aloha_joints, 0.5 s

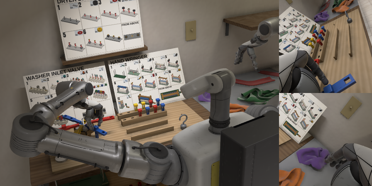R joints 154 118 -122 97 -82 85 -172, 460 -513 250, 0 0 -100, 100 0 0, 104, tips 9 -10 133, 25 112 135, 7 113 135, -11 113 131. L joints 107 89 -92 120 123 -53 -20, 551 266 125, 1 4 -100, -41 91 3, 14, tips 15 -29 134, 17 -72 135, 7 -47 72, -11 -45 65. Torso joints 539. Base. Camera -627 596 826, 82 -39 -42, -46 -89 -8
[1.874, 1.557, -1.601, 2.100, 2.149, -0.921, -0.347, 0.13, 0.015, -0.029, 0.134, 0.017, -0.072, 0.135, 0.007, -0.047, 0.072, -0.011, -0.045, 0.065, 2.695, 2.057, -2.137, 1.700, -1.428, 1.475, -3.010, 1.00, 0.009, -0.010, 0.133, 0.025, 0.112, 0.135, 0.007, 0.113, 0.135, -0.011, 0.113, 0.131, 0.539, 0.000, 0.000, 0.000]

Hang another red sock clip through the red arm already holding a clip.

[1.980, 1.492, -1.626, 2.096, 2.079, -0.918, -0.105, 0.13, 0.015, -0.030, 0.135, 0.016, -0.072, 0.136, 0.006, -0.047, 0.080, -0.011, -0.044, 0.070, 2.694, 2.057, -2.139, 1.700, -1.428, 1.472, -3.011, 1.00, 0.009, -0.010, 0.133, 0.025, 0.112, 0.135, 0.007, 0.113, 0.135, -0.011, 0.113, 0.131, 0.540, 0.000, 0.000, 0.000]
